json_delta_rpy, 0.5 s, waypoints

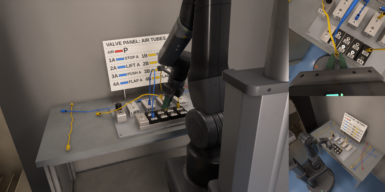R 374 67 124, 27 28 -92, 72 -70 -1, 13. Base. Camera -451 244 523, 92 -9 -38, -13 -99 -7

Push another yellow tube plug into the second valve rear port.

{"arm": {"position": {"x": 75.9, "y": -3.9, "z": -15.6}, "rotation": {"roll": 9.4, "pitch": -10.0, "yaw": -0.4}, "grip": 0.00}, "base": {"forward": 0.0, "left": -0.1, "turn_left": 0.0}}
